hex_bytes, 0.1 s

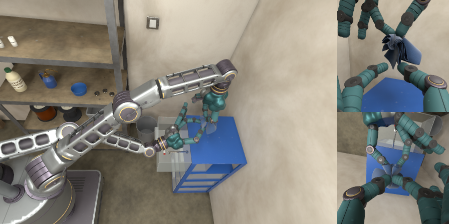R 336 860 611, 6 100 1, -23 0 97, 0, tips 0 -19 231, 37 124 232, 0 9 232, -37 124 232. L 322 969 608, 88 -27 40, 41 0 -91, 24, tips 0 27 231, 37 -161 209, 0 -25 235, -37 -164 207. Camera 2049, 10 81 58, 99 -13 0

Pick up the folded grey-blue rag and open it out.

800800800800800800FFF800800800800800800800800800800800800825805811800800800E04800800800800800800800800800800800800
